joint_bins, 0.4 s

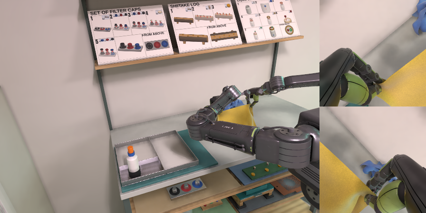R joints 99 36 -101 97 -128 55 -118, 614 -108 159, 24 0 -97, 94 24 23, 0, tips 13 32 123, 23 44 124, 6 45 124, -10 43 56, -22 42 51. L joints 82 33 -77 98 39 -75 63, 611 106 160, 24 1 -97, -97 5 -24, 0, tips 16 -37 124, 24 -48 125, 6 -42 122, -10 -43 56, -22 -42 51. Torso joints 405. Base. Camera -330 694 699, 88 -23 -41, -28 -95 -9

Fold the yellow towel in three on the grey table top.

117 113 126 90 137 110 110 0 128 128 128 128 128 128 128 128 128 128 128 128 128 128 128 124 115 122 92 128 151 117 0 128 128 128 128 128 128 128 128 128 128 128 128 128 128 128 129 128 128 128
